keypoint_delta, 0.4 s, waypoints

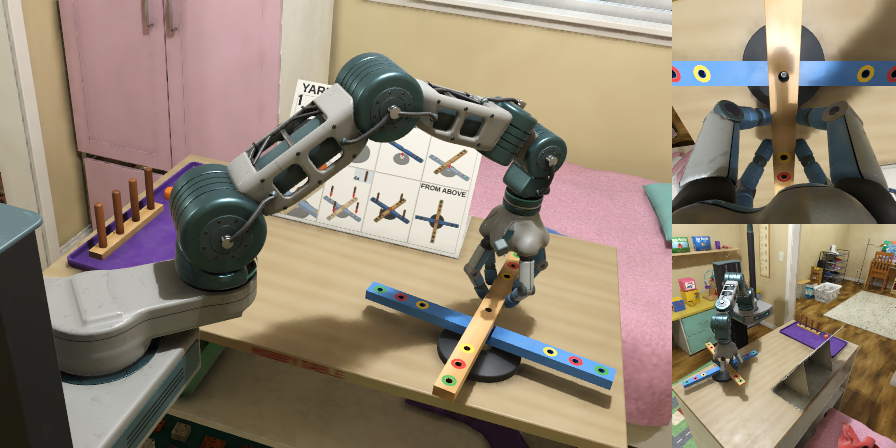R 333 678 954, 0 100 0, -29 0 96, 44, tips 0 -32 156, 31 0 157, 0 31 156, -32 0 156. Base. Camera 773, 4 51 86, 100 -7 0

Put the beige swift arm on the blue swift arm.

R501510499495500515503500487t500518493i469500484m500470485r530500485 B500500500
